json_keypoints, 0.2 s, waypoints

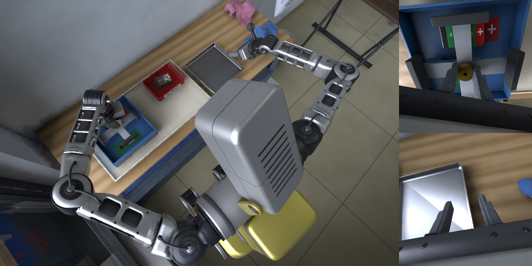R 525 -444 891, 64 5 -77, 9 -100 1, 48. L 538 194 908, 1 0 -100, -22 -98 0, 27. Base. Camera 112 178 1746, 22 -25 -94, -63 -78 6
{"right": {"points": [448.3, -449.8, 983.3, 522.2, -409.9, 891.1, 528.1, -477.4, 891.5]}, "left": {"points": [537.2, 194.8, 1028.0, 533.1, 171.4, 908.0, 543.4, 217.4, 907.9]}, "base": [0.0, 0.0, 0.000]}

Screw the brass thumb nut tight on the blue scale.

{"right": {"points": [447.7, -449.3, 984.0, 521.7, -409.5, 891.9, 527.6, -476.9, 892.3]}, "left": {"points": [534.6, 196.2, 1028.0, 528.4, 189.1, 907.9, 541.3, 204.4, 908.0]}, "base": [-0.1, 0.0, 0.000]}
